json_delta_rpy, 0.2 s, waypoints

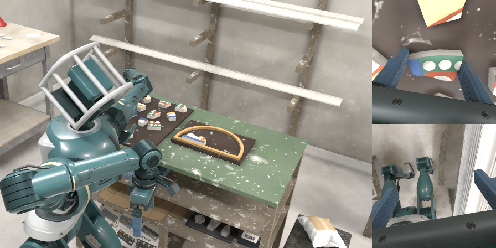R 321 -265 1137, 0 0 -100, 0 -100 0, 110. L -71 798 857, 0 0 -100, 85 -52 0, 71. Base. Camera 560 -1143 1965, -14 86 -50, 97 21 8

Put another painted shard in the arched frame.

{"right": {"position": {"x": 0.0, "y": 0.1, "z": 0.0}}, "left": {"position": {"x": 1.5, "y": -1.0, "z": 16.5}, "rotation": {"roll": 0.0, "pitch": 0.0, "yaw": 0.3}, "grip": 0.56}}
